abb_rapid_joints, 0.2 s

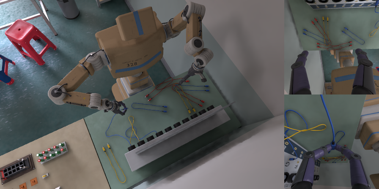R joints 109 67 -112 133 -52 6 -10, 316 -231 934, 12 49 -87, -97 24 0, 6, tips 0 -7 144, 0 15 145. L joints 159 2 -146 83 -54 73 -111, 394 193 1197, 0 0 -100, 0 -100 0, 126, tips 0 75 146, 0 -74 147. Torso joints 487. Base. Camera 663 -278 2144, -31 16 -94, 45 89 1
T_ROB_R: MoveAbsJ [108.7,67.4,-112.1,133.1,-51.5,6.3,-9.9], vmax, fine, tool0;
T_ROB_R: g_MoveTo 5.8;
T_ROB_R: Set_thumb [0.0,-7.4,144.1];
T_ROB_R: Set_index [0.0,15.0,145.2];
T_ROB_L: MoveAbsJ [159.2,2.1,-146.3,82.6,-53.8,72.9,-111.3], vmax, fine, tool0;
T_ROB_L: g_MoveTo 126.1;
T_ROB_L: Set_thumb [0.0,74.6,146.0];
T_ROB_L: Set_index [0.0,-74.1,146.5];
Set_torso [487.0];
Set_base [0.0,0.0,0.0];

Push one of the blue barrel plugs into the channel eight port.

T_ROB_R: MoveAbsJ [108.3,64.3,-110.7,132.7,-51.0,0.8,1.8], vmax, fine, tool0;
T_ROB_R: g_MoveTo 0.0;
T_ROB_R: Set_thumb [0.0,8.7,135.1];
T_ROB_R: Set_index [0.0,-8.2,133.3];
Set_base [-0.2,0.0,0.0];
